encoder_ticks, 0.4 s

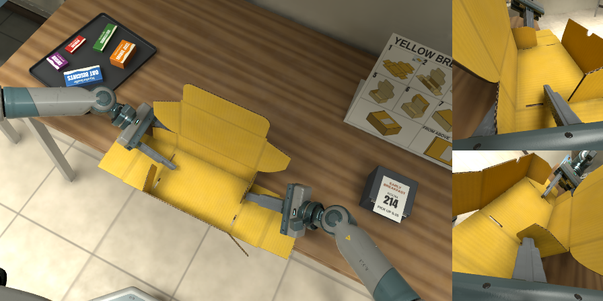R joints 73 56 -99 101 -46 34 -115, 581 -154 815, 9 82 -56, 80 28 53, 0. L joints 65 47 -89 92 136 -39 98, 602 90 799, 2 -87 -49, -100 -2 -2, 65. Torso joints 652. Base. Camera 165 -174 1861, 43 12 -89, 43 -90 9
2882,2688,925,3199,1522,2439,741,0,2787,2585,1033,3099,3591,1601,3167,65,652,0,0,2048

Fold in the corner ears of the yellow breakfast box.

2968,2647,797,3272,1424,2239,941,0,2791,2586,1026,3105,3580,1611,3172,65,648,0,0,2048
